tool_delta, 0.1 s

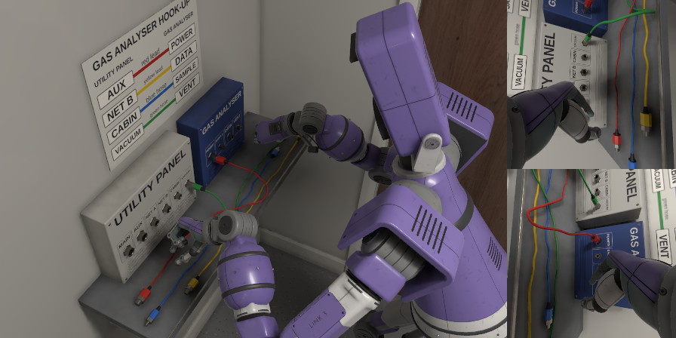R 33 989 1188, -12 73 67, -98 1 -19, 18, tips 15 24 125, 15 69 126, 6 43 74, -10 40 66. L -192 992 754, -62 74 -28, 41 -1 -91, 13, tips 15 -27 124, 15 -66 126, 6 -43 74, -10 -40 66. Base. Camera 1108, 0 68 73, 100 0 0

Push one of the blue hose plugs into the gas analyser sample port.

R493482525519500518499t500500500i500500500m500500500r500500499 L476531538480500479500t500500500i500500500m500500500r500500500 B500500500
